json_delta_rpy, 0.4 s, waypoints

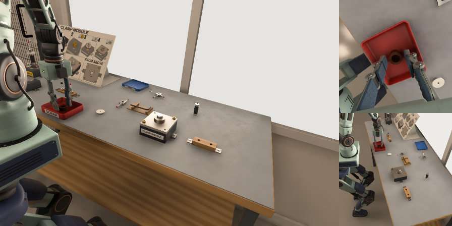R 288 205 39, 0 0 -100, 100 -2 0, 43. Base. Camera -116 -554 468, 76 43 -49, 54 -83 11

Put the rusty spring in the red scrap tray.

{"arm": {"position": {"x": 0.1, "y": 1.0, "z": 12.1}, "grip": 0.33}, "base": {"forward": 0.0, "left": -0.1, "turn_left": 0.0}}
